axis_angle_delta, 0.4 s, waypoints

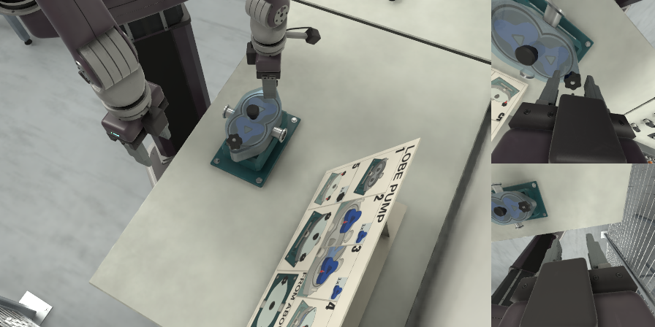R 415 -73 292, 0 0 -100, 65 -76 0, 49. L 267 207 134, 0 -1 -100, -89 45 0, 48. Base. Camera 852 -23 943, -46 11 -88, 38 92 -8

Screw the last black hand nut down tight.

right position: 0.0 0.0 0.0
left position: 0.0 0.0 0.0; rotation: -0.21 0.69 -0.69 0.1; gripper: 4.5
base: 0.0 0.0 0.0
